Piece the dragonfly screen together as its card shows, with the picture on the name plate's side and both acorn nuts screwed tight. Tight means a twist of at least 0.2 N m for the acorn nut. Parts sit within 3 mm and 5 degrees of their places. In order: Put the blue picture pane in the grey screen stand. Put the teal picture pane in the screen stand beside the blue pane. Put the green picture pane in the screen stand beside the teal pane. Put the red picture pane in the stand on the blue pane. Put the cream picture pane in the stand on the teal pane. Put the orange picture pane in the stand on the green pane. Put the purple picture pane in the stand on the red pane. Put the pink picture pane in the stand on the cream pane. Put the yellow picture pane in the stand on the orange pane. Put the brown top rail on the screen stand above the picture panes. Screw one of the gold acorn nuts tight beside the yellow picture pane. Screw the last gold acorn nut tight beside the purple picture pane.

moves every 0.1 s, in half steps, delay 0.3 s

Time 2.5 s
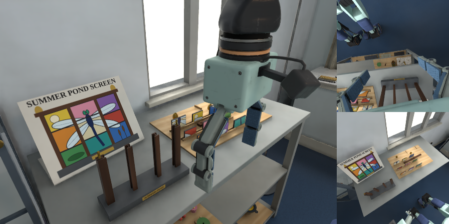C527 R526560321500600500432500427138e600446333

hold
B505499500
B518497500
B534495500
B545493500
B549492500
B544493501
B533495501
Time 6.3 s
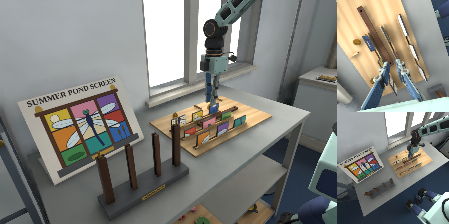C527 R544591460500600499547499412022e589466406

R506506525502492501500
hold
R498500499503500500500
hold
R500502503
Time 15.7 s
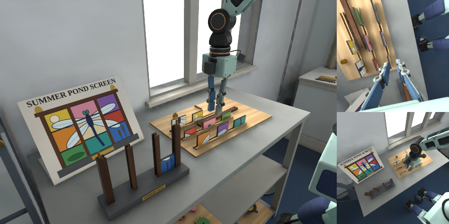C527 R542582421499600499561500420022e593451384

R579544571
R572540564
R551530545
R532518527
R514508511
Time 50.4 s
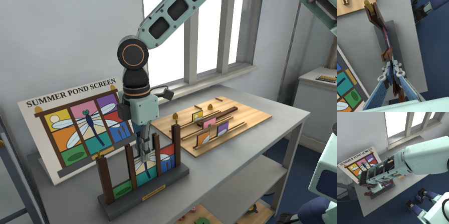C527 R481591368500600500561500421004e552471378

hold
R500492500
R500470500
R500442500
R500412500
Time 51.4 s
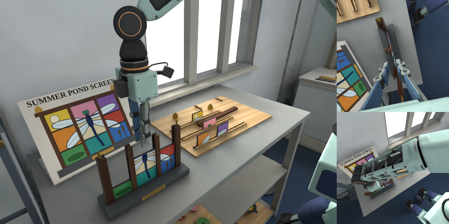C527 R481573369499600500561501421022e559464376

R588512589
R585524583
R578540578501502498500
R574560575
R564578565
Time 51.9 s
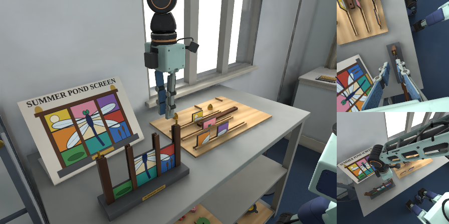C527 R500566387499600500561500421022e577454379

R557588554
R549592548501502498500
R541582539
R531562529
R519538518
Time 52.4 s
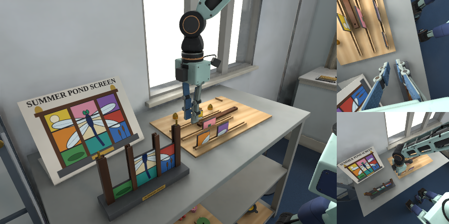C527 R519583406500600500560500420022e582456387

R509516507
hold
hold
hold
R512504517
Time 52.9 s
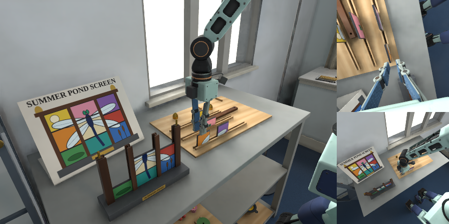C527 R526598413500600500560500420022e579461395

R525512532
R524526531
R515536519
R508540509
R502536501500500500478
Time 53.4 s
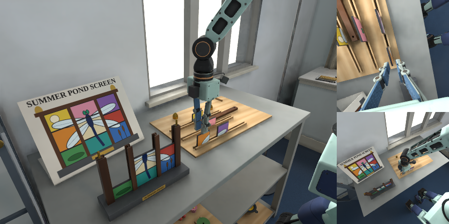C527 R528599417500600500559500420022e580462396

R501520498
R500506500
R500500500
hold
hold
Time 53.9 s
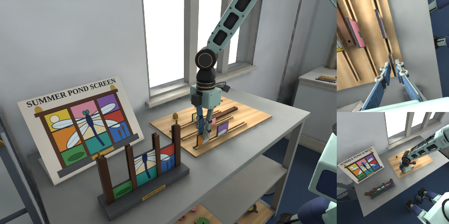C527 R530608419500600500559500420011e578467401

R500496500
R500474500
R498446499
R495414496
R487390490
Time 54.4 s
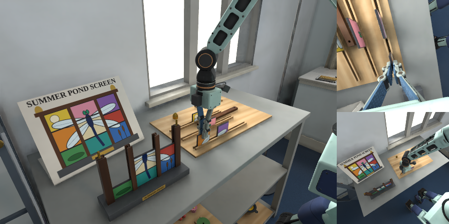C527 R530607420500600500559500420004e578467401

R473382476
R459386461
R448390452
R443396446
R432412437e495488471
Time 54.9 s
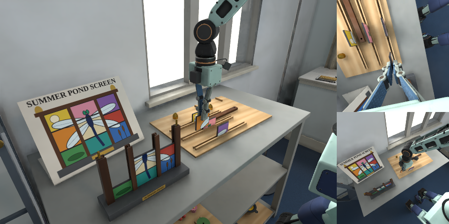C527 R528584417500600501560501420004e587455390

R422432427500498500500
R412458417
R406480409
R405498411
R405504411499498502500
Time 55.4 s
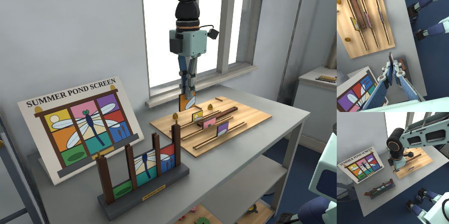C527 R511558401500600501560500420004e587450379

R406506409
R407504411
R407504411
R414504418
R435504437
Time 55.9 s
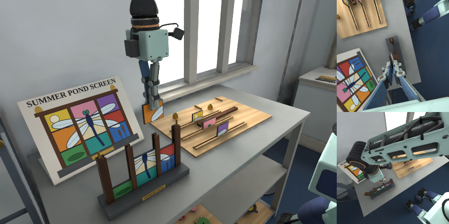C527 R486556376501600500561500421004e568458377

R456502456
R479502478
hold
hold
hold
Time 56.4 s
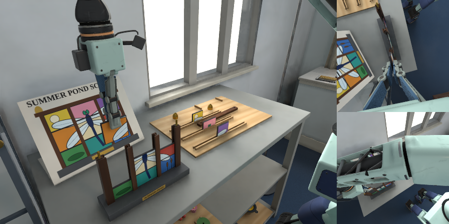C527 R466557357501600500561500421004e551469370

R500516500
R500532500
R500534500498498499500
R500528500
R500526500500500500500
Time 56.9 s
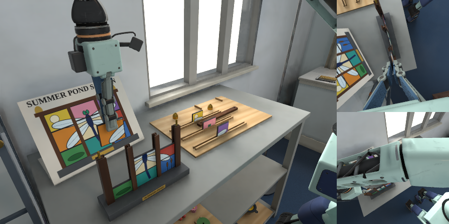C527 R466558356500600500561500421004e550469370

R500528500
R500544500
R500564500
R500578500e480528512
R501580498e480532512
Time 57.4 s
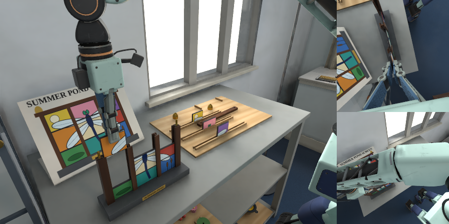C527 R465567356500600500561500421004e548472371

R501574498
R501560498
R501544498
R501526498
hold
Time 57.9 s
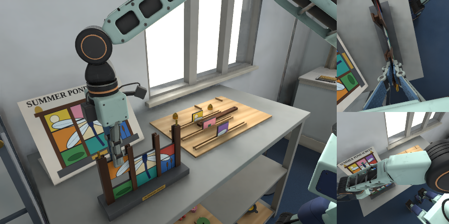C527 R465586356500600500561500421004e543479373

hold
R501502498500500500516
hold
hold
hold
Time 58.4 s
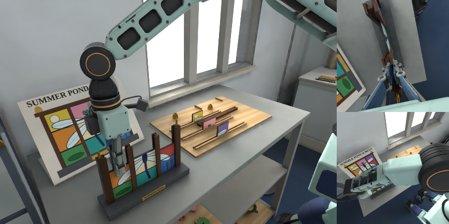C527 R465592356500600500561500421004e541482373

R500496503
R499476502
R499450502
R500418500
R503396502
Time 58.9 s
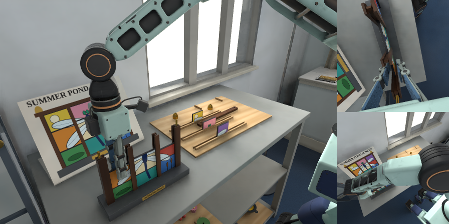C527 R466593356500600500561500421022e541481373

R516398515
R537412534
R563450559
R584484575
R593498582498502499500
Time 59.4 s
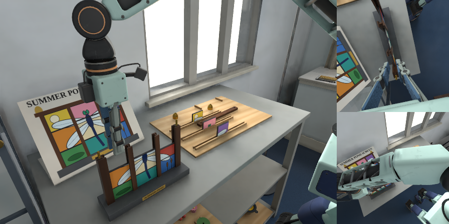C527 R467571357499600500561500421022e549472372

R595500583
R595502583
R595504583e568470517
R590512580e561478517
R592524581
